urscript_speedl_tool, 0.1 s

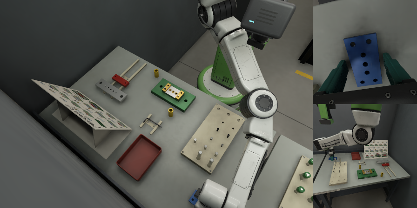R 134 980 124, 0 100 0, -62 0 -78, 74. Base. Camera 993, -5 85 53, 100 6 0

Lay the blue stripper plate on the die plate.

speedl(in_tool([0.000, 0.000, 0.000, 0.00, 0.00, 0.00]), a=5)
rq_move(142)
set_base([0.000, 0.000, 0.00])
